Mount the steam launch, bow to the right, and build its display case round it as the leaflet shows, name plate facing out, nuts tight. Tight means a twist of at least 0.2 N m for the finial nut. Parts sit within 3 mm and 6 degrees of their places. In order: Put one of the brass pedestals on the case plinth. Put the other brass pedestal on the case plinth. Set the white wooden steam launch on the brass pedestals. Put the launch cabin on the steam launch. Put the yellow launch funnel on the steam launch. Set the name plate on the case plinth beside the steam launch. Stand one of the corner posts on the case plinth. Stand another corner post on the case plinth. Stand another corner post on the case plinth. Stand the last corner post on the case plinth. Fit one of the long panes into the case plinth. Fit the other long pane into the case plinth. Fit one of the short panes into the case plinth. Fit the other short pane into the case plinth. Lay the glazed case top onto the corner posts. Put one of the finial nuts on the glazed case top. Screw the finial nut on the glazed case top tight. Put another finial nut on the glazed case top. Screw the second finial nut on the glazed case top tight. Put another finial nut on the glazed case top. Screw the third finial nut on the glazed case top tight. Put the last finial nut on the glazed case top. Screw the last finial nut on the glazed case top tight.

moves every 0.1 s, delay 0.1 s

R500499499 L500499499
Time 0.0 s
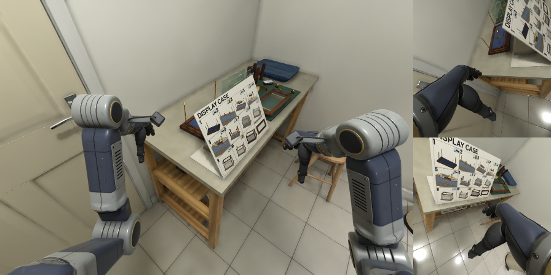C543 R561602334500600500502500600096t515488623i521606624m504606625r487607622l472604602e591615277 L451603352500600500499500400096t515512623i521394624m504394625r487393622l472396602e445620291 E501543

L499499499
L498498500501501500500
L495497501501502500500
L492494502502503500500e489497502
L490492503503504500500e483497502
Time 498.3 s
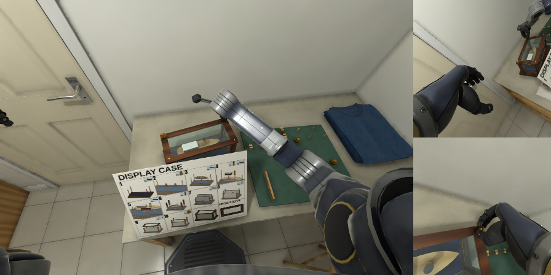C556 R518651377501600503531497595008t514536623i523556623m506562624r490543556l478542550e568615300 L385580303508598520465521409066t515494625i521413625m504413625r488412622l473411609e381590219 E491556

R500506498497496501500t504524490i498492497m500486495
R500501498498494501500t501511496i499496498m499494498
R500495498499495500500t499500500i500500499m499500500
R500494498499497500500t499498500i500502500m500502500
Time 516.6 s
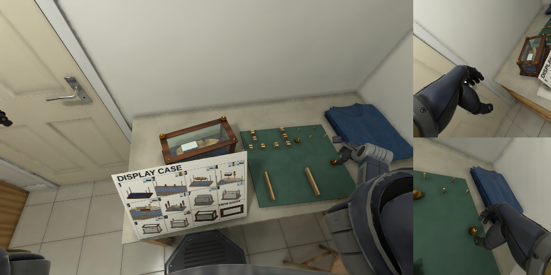C556 R646680342500600501564499577040t515520624i524574625m506575625r490541565l478539559e590621254 L385580303508598519465521409066t515494625i521413625m504413625r488412622l473411609e380590218 E491556

R499513499
R499516500499500501500
R499515500
R500512499
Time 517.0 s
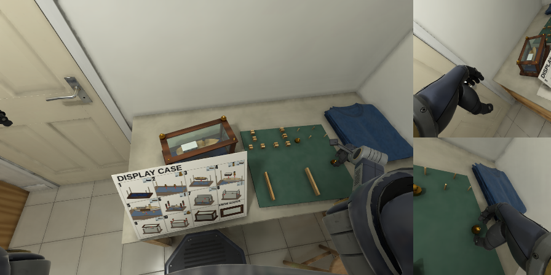C556 R645684342500600500564500577040t515520624i524574625m506575625r490541565l478539559e590621256 L385580303508598519465521409066t515494625i521413625m504413625r488412622l473411609e380590218 E491556

R500508499
R500504499
hold
hold
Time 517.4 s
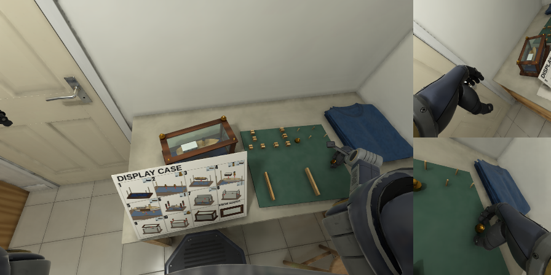C556 R645689342499600500564501577040t515520624i524574625m506575625r490541565l478539559e590621257 L384580303508598519465521409066t515494625i521413625m504413625r488412622l473411609e380590218 E491556

R501500499t500504500i500496500m500496500
hold
R500500499t500504500i500496500m500495500
Rt500504500i500495500m500495500
Rm500495500
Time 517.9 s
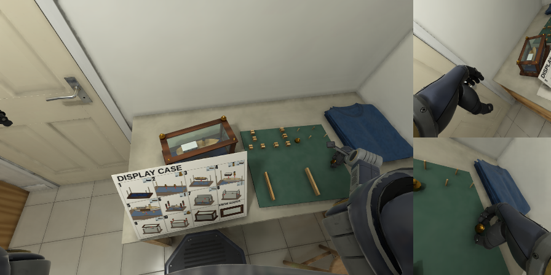C556 R645689342499600500564501577032t515524624i524571625m506571625r490541565l478539559e590621257 L385580303508598519465521409066t515494625i521413625m504413625r488412622l473411609e380590218 E491556

Rt500503500i500495500m500495500
Rt500503500i500495500m500495500
Rt500503500i500495500m500495500
Rt500503500i500495500m500495500
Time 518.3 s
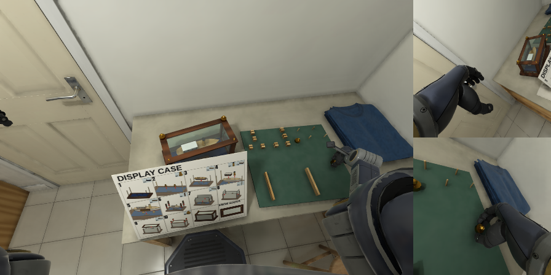C556 R645689342499600500564501577022t515527624i524565625m506564625r490541565l478539559e590621257 L385580303508598519465521409066t515494625i521413625m504413625r488412622l473411609e380590218 E491556

Rt500499500i500495500m501500500
Rt500501500i499499500m500499500
Rt500506499i499498499m500498499l500500499
Rt501511497i499497498m500495498r500500497l501500497
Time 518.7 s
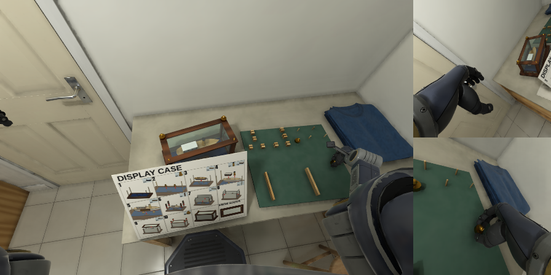C556 R645689343500600500564500577020t515527624i524562626m506562626r490541565l478539559e590621257 L385580303508598519465521409066t515494625i521413625m504413625r488412622l473411609e380590218 E491556

R500499499i499496498
R500498499t501510498i499495499m500494498r500500497l501501497
R501495499r500500497l501500498
R501492499l500500498
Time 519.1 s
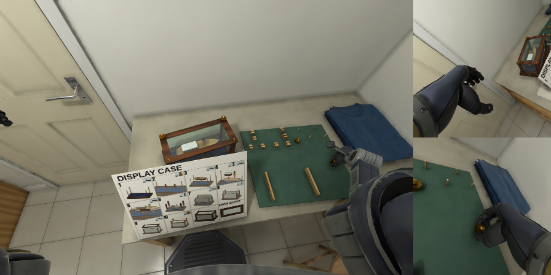C556 R645689342499600500564501577017t515530624i524562625m506561625r490541563l479540556e590621257 L384580303508598519465521409066t515494625i521413625m504413625r488412622l473411609e380590218 E491556

R500489500r499500497l500500498
R500488500e503498496
R500489499r500501497l500501498e503498497
R500492499
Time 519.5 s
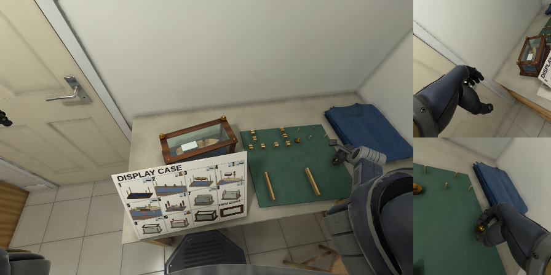C556 R645685342499600500564501577017t515529624i524562626m506561625r490541559l479540554e590621256 L385580302508598519465521409066t515494625i521413625m504413625r488412622l473411609e380590218 E491556

hold
Rr500501498l500501499
hold
hold
R499494499
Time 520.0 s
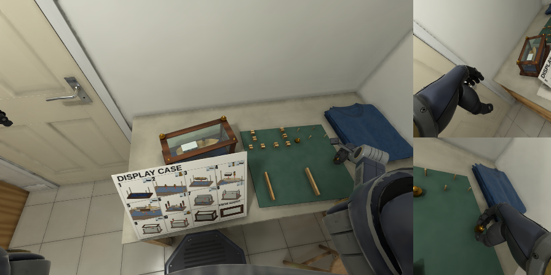C556 R645683342499600500564501577017t515529624i524562626m506561625r490542556l478541552e590621255 L384580303508598519465521409066t515494625i521413625m504413625r488412622l473411609e380590218 E491556

R497488500500498500500
R487483502500495500500
R476479505500490500500
R464479509500485500500
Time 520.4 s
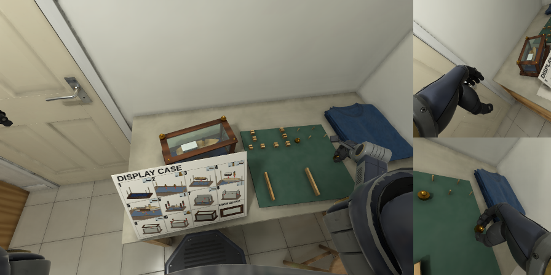C556 R641678343500600500559501580017t515529624i524562626m506561625r490542556l478541551e590621254 L384580302508598519465521409066t515494625i521413625m504413625r488412622l473411609e380590218 E491556

R454480511500480500500e496502493
R448480512499477501500e499500494
R446479511499476501500e500500498
R446479510499475501500e502499501
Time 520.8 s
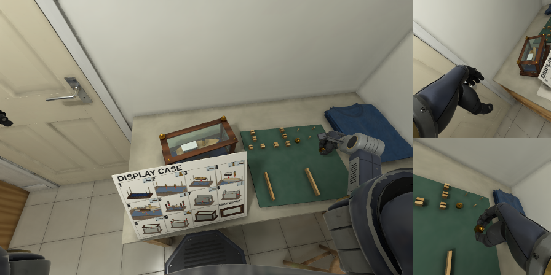C556 R624670348500600499536501593017t515529624i524562626m506561625r490542556l478541551e588623251 L385580303508598519465521409066t515494625i521413625m504413625r488412622l473411609e381590218 E491556

R446479509499474501500e506497503
R446478508499474501500e509495506
R446478506499474501500e510493509
R446479504499473500500e511492512
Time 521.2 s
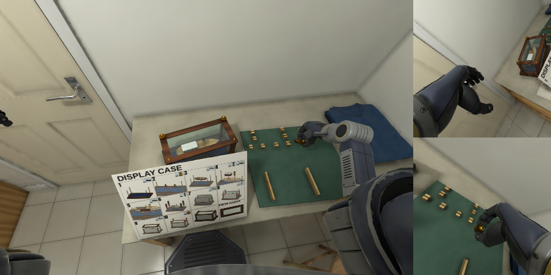C556 R596659352500600497493503600017t515529624i524562626m506561625r490542556l478541551e590622252 L385580303508598519465521409066t515494625i521413625m504413625r488412622l473411609e381590218 E491556

R446479502499473500500e512492515
R446480500499473500500e512491517
R447481498499473500500e511490520
R447482495499472501500e509490522
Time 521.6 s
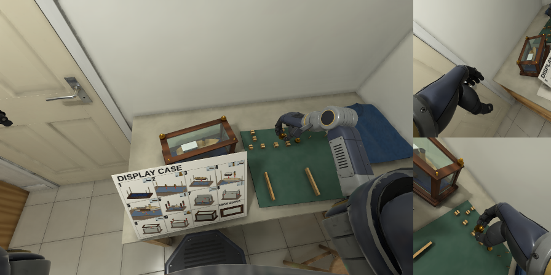C556 R575651353503600497457504590017t515529624i524562626m506561625r490542556l478541551e594618258 L385580302508598519465521409066t515494625i521413625m504413625r488412622l473411609e381590218 E491556

R446483493500472501500e507490525
R446484492500473500500
R446486490500473500500
R446488488499473501500
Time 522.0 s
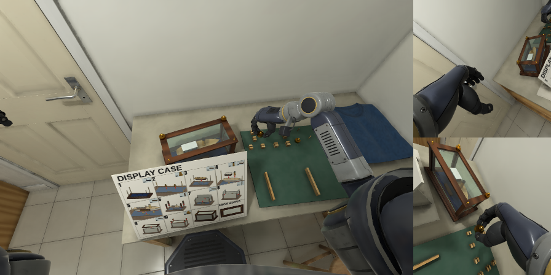C556 R551643351504600497423505564017t515529624i524562626m506561625r490542556l478541551e597613269 L385580302508598519465521409066t515494625i521413625m504413625r488412622l473411609e381590218 E491556

R446489486499473501500e495489534
R446491485500473501500e491488535
R446493484500473501500e486490536
R446495484499473501500e480491537
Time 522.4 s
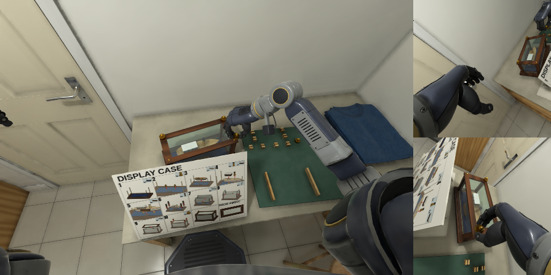C556 R523639344505600499402505522017t515529624i524562626m506561625r490542556l478541551e595609284 L385580302508598519465521409066t515494625i521413625m504413625r488412622l473411609e381590218 E491556

R445497483499473502500e475490538
R445499482499474502500
R446501482500474501500
R446503482500474501500
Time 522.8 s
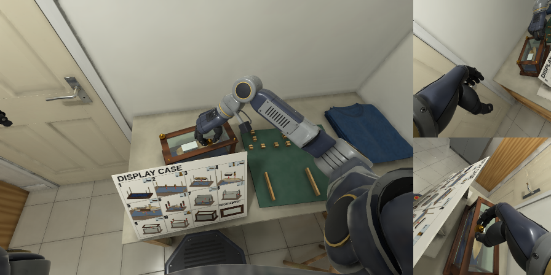C556 R498638336504600499402504480017t515529624i524562626m506561625r490542556l478541551e584604301 L385580302508598519465521409066t515494625i521413625m504413625r488412622l473411609e381590218 E491556

R446505482499474501500
R447507483500475501500e449486526
R451510485500477501500e449486520
R462512489500482500500e456491512
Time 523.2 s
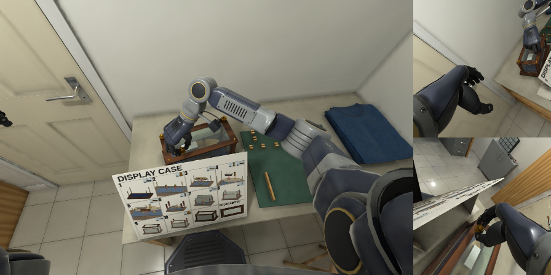C556 R474641329504600500418503443017t515529624i524562626m506561625r490542556l478541551e563600314 L385580302508598519465521409066t515494625i521413625m504413625r488412622l473411609e381590217 E491556

R474513492500487500500e467496505
R487511495500493501500e482499501
R497508498
R501504499501499501500
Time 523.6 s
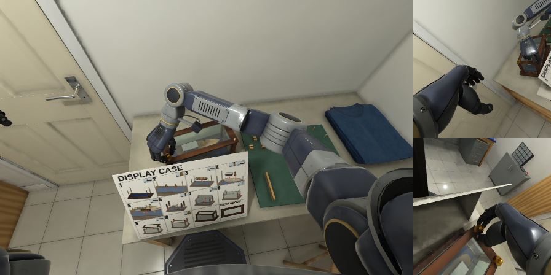C556 R464646326505600500428503430017t515529624i524562626m506561625r490542556l478541551e549596317 L385580302508598519465521409066t515494625i521413625m504413625r488412622l473411609e381590218 E491556

hold
hold
R501499499500501500500
hold
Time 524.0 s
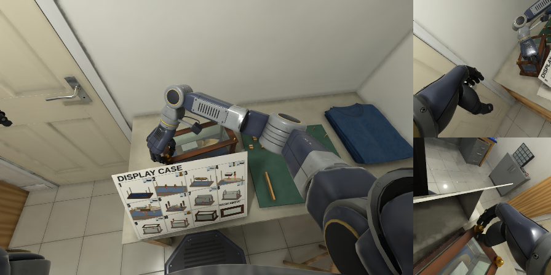C556 R464647326504600501429503430017t515529624i524562626m506561625r490542556l478541551e548597317 L385580302508598519465521409066t515494625i521413625m504413625r488412622l473411609e381590218 E491556

hold
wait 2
R502499499
R503499499
hold
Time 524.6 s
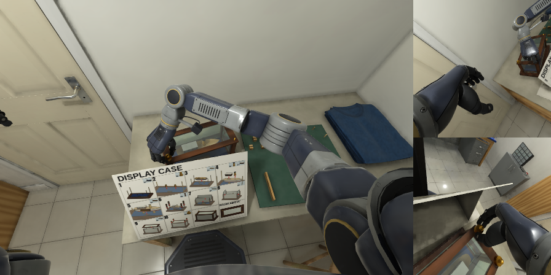C556 R464647326504600500428503430017t515529624i524562626m506561625r490542556l478541551e548597317 L385580302508598519465521409066t515494625i521413625m504413625r488412622l473411609e381590218 E491556

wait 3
R501500499
R501501499
R501502499
R501503499501499501500
